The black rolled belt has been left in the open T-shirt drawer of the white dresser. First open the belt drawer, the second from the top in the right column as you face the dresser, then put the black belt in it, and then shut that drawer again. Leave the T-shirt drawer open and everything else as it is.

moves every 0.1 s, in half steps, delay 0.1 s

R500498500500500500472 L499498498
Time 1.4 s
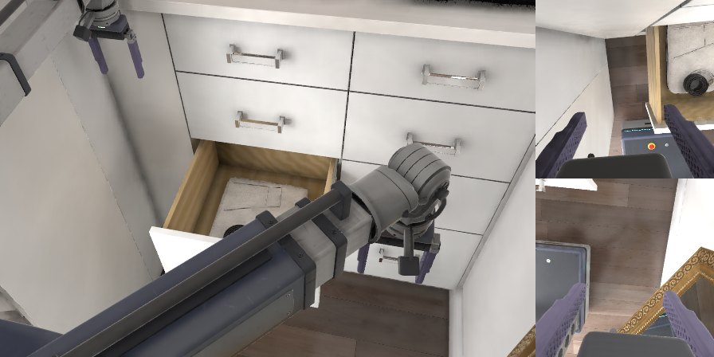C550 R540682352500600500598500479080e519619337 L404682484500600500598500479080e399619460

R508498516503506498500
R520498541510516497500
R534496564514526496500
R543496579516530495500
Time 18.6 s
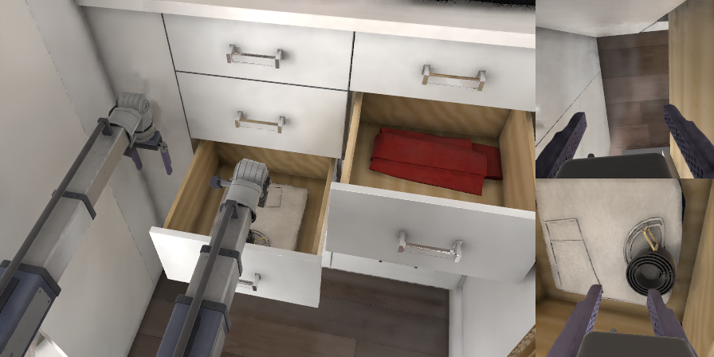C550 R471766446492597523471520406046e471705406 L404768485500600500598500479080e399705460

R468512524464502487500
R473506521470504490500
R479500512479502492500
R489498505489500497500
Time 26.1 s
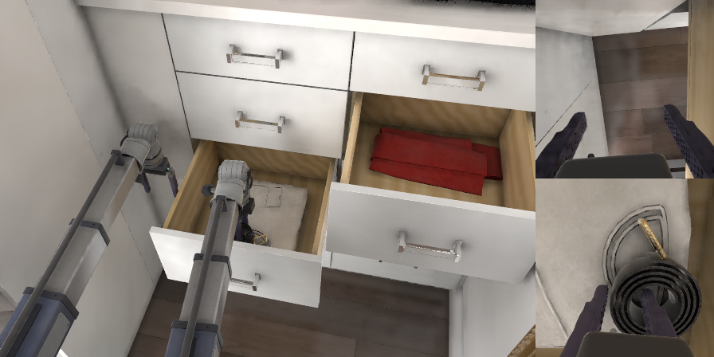C550 R466793450500600500470501405034e463730425 L404793484500600500598500479080e399730460

R499454498e500458500 L500454500e500458500
R499448498e500454500 L500450500e500454500
R499442498e500454500 L500444500e500454500
R500436500e501452502 L499438498e500452500
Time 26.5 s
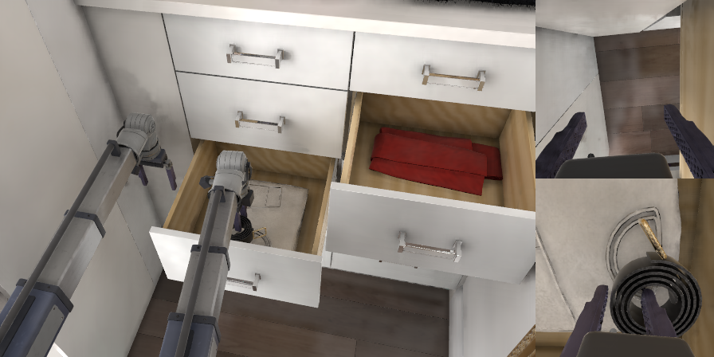C550 R466783450500600500470501405034e463720425 L404783485500600500598500479080e399720460

R502434499e501452502 L499436498e500452500
R501436497e501454502 L499436498e500454500
R499436498e500454500 L502438499e500454500
R499434498e501454502 L502436499e500454500
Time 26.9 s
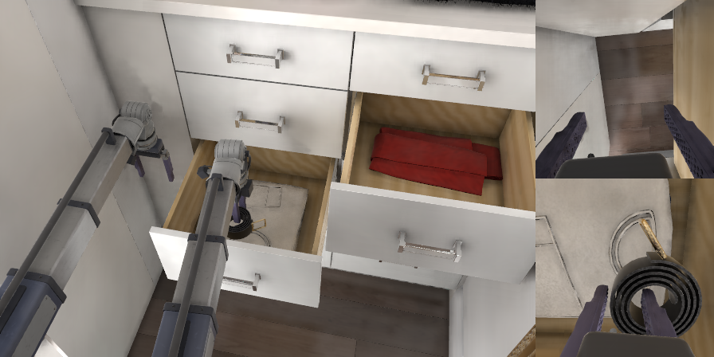C550 R466773450500600500470501405034e463710425 L404773484500600500598500479080e399710460

R500436500e501454502 L502438499e500454500
R500436500e501454502 L499438498e500454500
R500436500e501454502 L499438498e500454500
R499436498e500454500 L499438498e500454500
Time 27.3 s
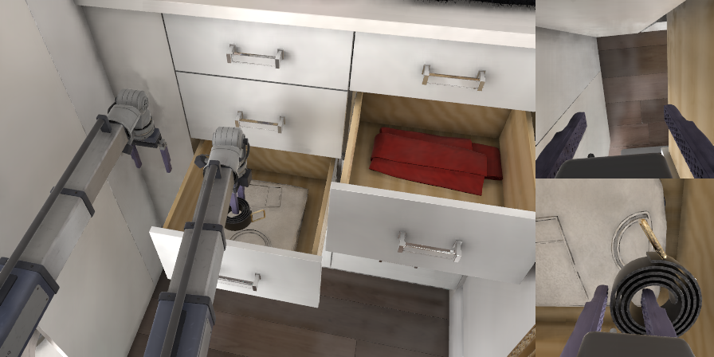C550 R466763450500600500470501405034e463700425 L404763484500600500598500479080e399700460

R501436497e500454500 L500438500e500454500
R499436498e500454500 L500436500e500454500
R499434498e501452502 L499436498e500452500
R499434498e501454502 L499436498e499454498
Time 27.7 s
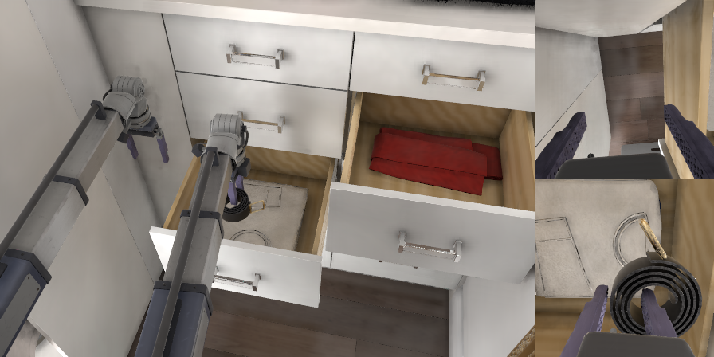C550 R466753450500600500470501405034e463690425 L404753485500600500598500479080e399690460

R502438499e501454502 L499438498e500454500
R502436499e501454502 L500438500e500454500
R499436498e501452502 L502436499e500452500
R499434498e500452500 L501436497e500452500
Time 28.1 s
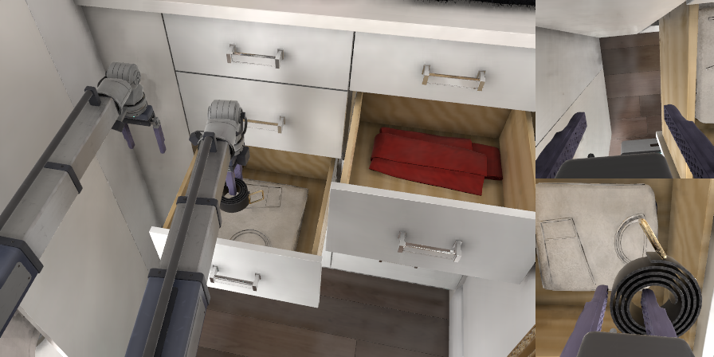C550 R466743450500600500470501405034e463680425 L404743485500600500598500479080e399680460

R499434498e501454502 L501436497e500454500
R500434500e501452502 L499436498e500452500
R499436498e501454502 L500436500e500454500
R499436498e501454502 L500436500e500454500
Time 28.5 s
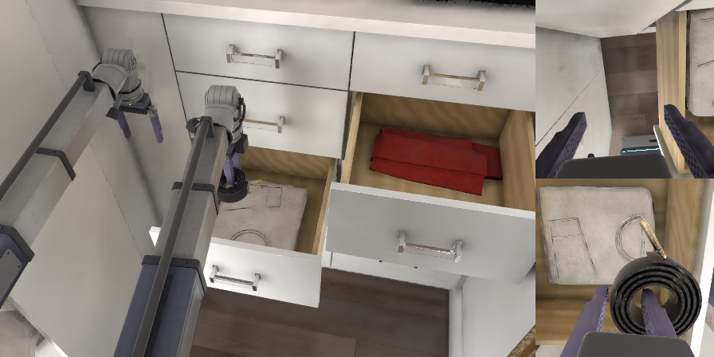C550 R466733450500600500470501405034e463670425 L404733485500600500598500479080e399670460

R501436497e500454500 L499438498e500454500
R502434499e501454502 L499436498e500454500
R502436499e501454502 L499438498e500454500
R499436498e501454502 L500438500e500454500
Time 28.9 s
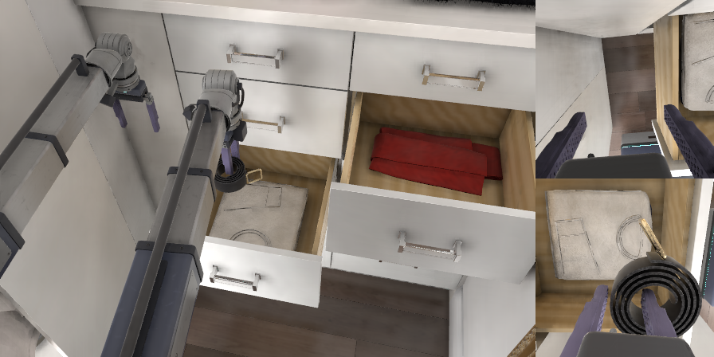C550 R466723450500600500470501405034e463660425 L404723485500600500598500479080e399660460

R499436498e500454500 L501438497e500454500
R499436498e500452500 L501436497e500452500
R499436498e501452502 L501436497e500452500
R499436498e501454502 L500436500e500454500
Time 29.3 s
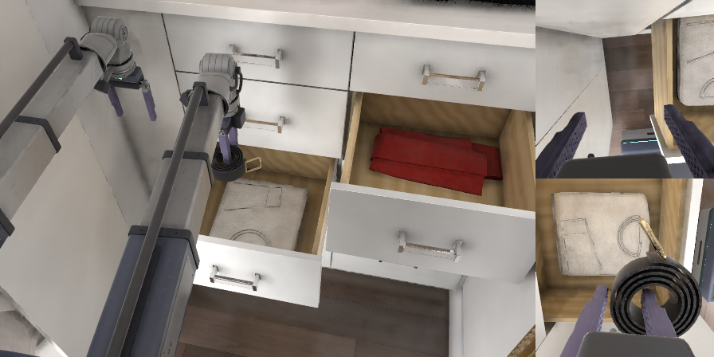C550 R466713450500600500470501405034e463650425 L404713484500600500598500479080e399650460

R499438498e501454502 L500438500e500454500
R499438498e501454502 L499440498e500454500
R501442497e501454502 L499444498e499454498
R501450497e501454502 L499450498e500454500
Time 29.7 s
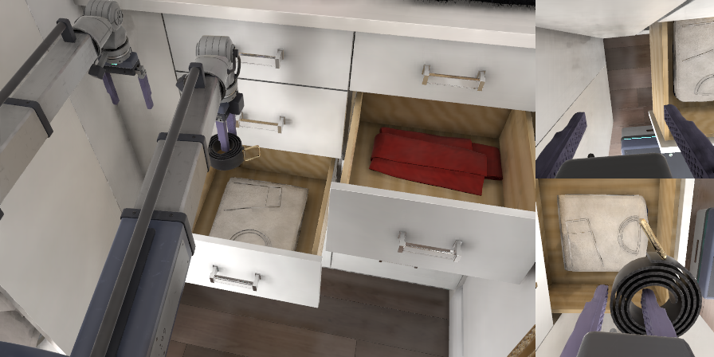C550 R466703450500600500470501405034e463640425 L404703485500600500598500479080e399640460

R502460499e501464502 L499460498e500464500
R500470500e501474502 L501472497e500474500
R499482498e501486502 L501482497e500486500
R499488498
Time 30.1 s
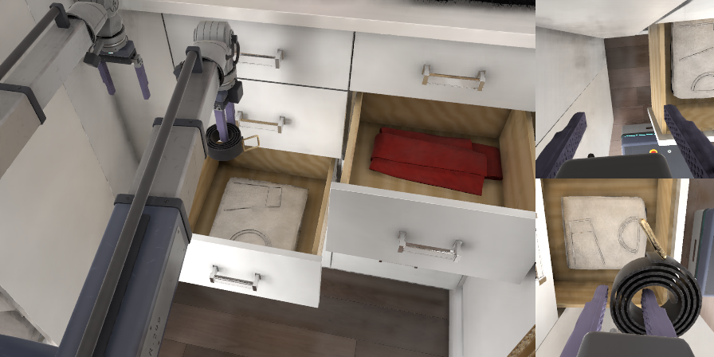C550 R466697450500600500470500405034e463634425 L404697484500600500598500479080e399634460

hold
hold
L500496500
hold
hold
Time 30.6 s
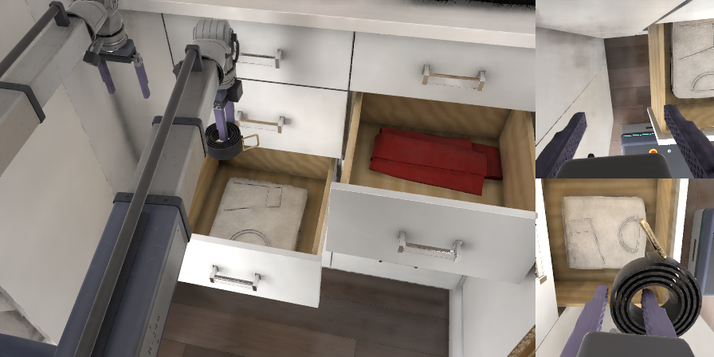C550 R466697450500600500470501405034e463634425 L404697485500600500598500479080e399634460

R529496498510504497500
R563494499521506492500
R589490500532508490500
R597484502535508488500
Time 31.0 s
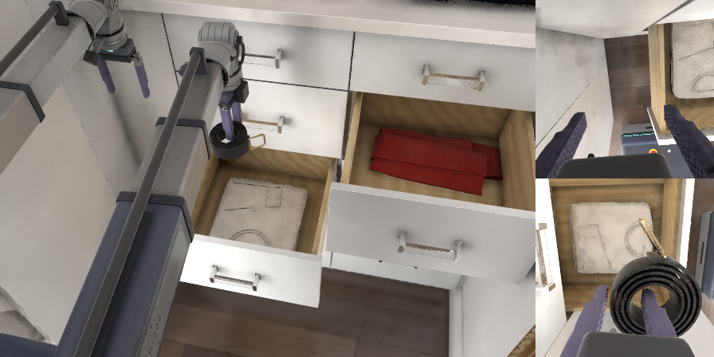C550 R474696450504599510468510406034e470634418 L404697485500600500598500479080e399634460

R602478502538510489500
R603474501538510489500
R607470498533510489500
R610470496529510490500
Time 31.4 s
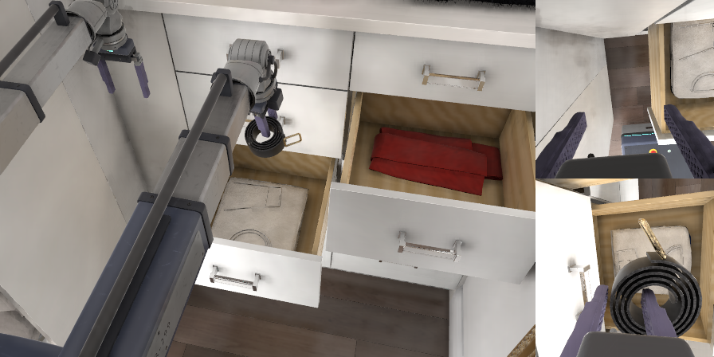C550 R495693451512593534463536414034e482634404 L404697485500600500598500479080e399634460

R614474494523510491500
R612478493519512493500
R613484490510512494500
R616490486506512494500
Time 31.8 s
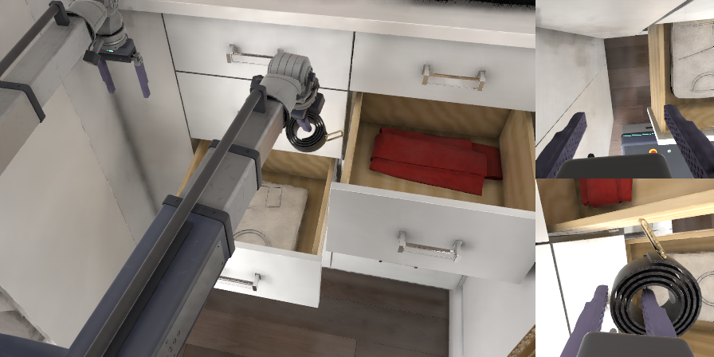C550 R518688450520586547460551424034e498634397 L404697485500600500598500479080e399634460

R614494484502512496500
R612498484499512498500
R613502483493512500500
R610510480488512503500
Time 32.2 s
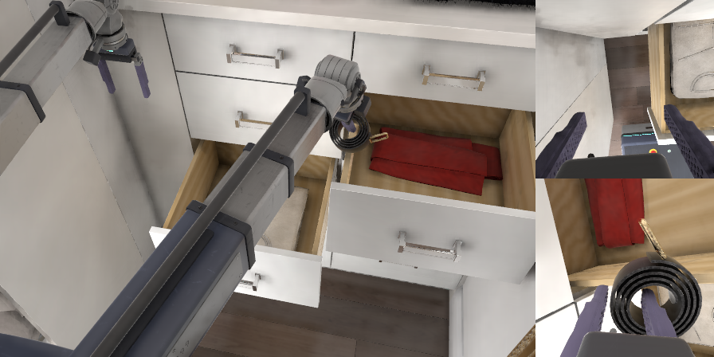C550 R542688447526585545455552428034e515634397 L404697485500600500598500479080e399634460

R596520477480510510500
R577526477474508516500
R555528478470506520500
R535524481468506524500
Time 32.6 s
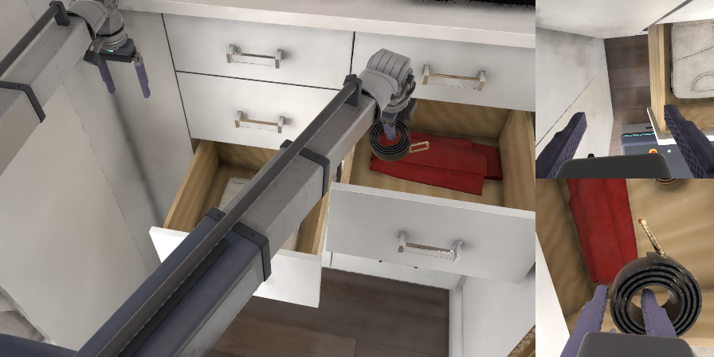C550 R561692443521593531446537424034e535634404 L404697485500600500598500479080e399634460

R524520481468504524500
R521512480469502521500
R517506482472502519500
R515502486477502516500
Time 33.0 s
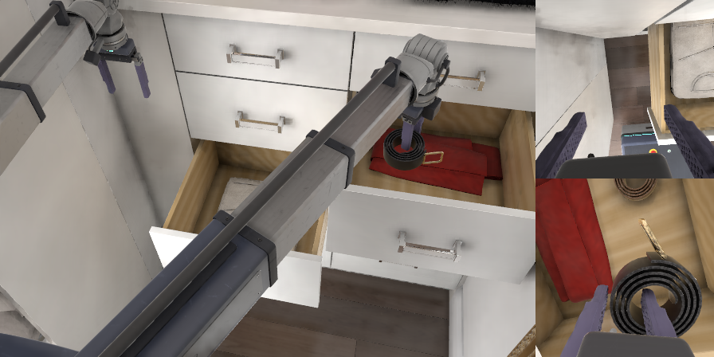C550 R566697439506599509440511420034e548634414 L404697485500600500598500479080e399634460

R508498490485502509500
hold
hold
hold
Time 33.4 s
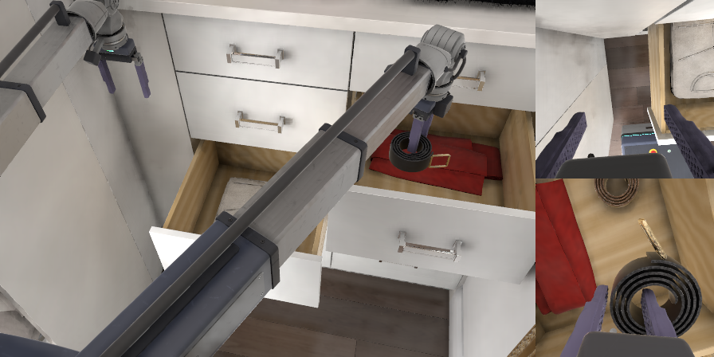C550 R568697438500600500439500421034e552634418 L404697485500600500598500479080e399634460

hold
hold
hold
R497496499
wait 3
R499500498 L499500498
R499506498e502512499 L499508498e500512500
R499518498e502522499 L499520498e500522500
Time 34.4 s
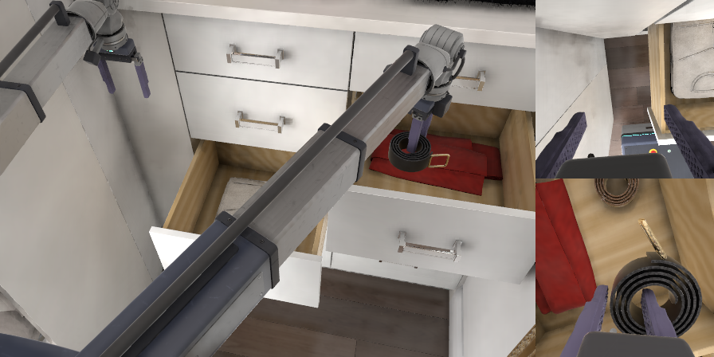C550 R568697438500600500439500421034e552634418 L404697485500600500598500479080e399634460

R499530498e502536499 L499532498e500536500
R499542498e502542499 L499544498e500542500
R499552498e502546499 L499554498e500546500
R497558499e500548500 L499560498e500548500
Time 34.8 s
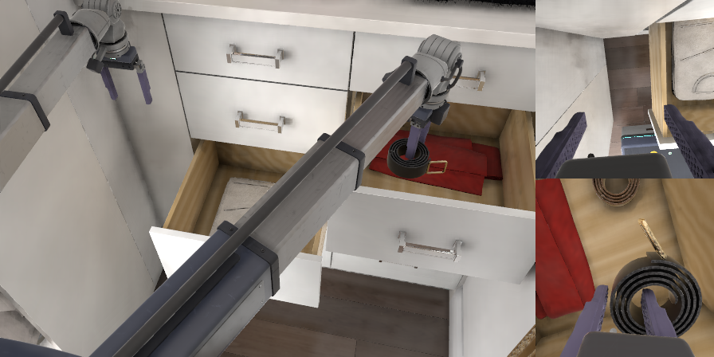C550 R568705438500600500439500421034e552643418 L404704485500600500598500479080e399643460

R497554499e500546500 L499556498e500546500
R497556499e500548500 L497558499e500548500
R499554498e502548499 L497556499e500548500
R499556498e502546499 L499558498e500546500
